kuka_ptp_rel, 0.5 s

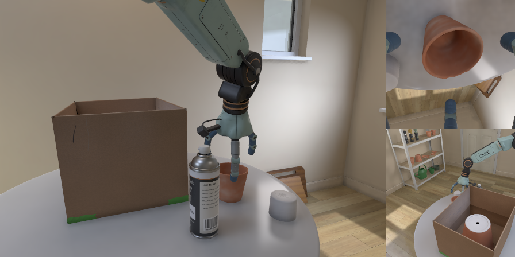R joints 12 49 60 18 46 -45, 693 -100 128, 31 13 -94, 87 37 34, 124, tips 0 -70 147, 61 35 147, -61 35 147. Torso joints 230. Camera 106 -259 337, 89 41 -21, 42 -91 0

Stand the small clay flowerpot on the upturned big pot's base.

PTP_REL {A1 -0.67, A2 7.48, A3 -7.80, A4 -0.46, A5 0.11, A6 0.98}
GRIP(113.6)
SET_thumb({thumb_x 0.0, thumb_y 0.9, thumb_z 0.9})
SET_index({index_x -6.6, index_y -3.6, index_z 1.0})
SET_middle({middle_x 6.6, middle_y -3.6, middle_z 1.0})
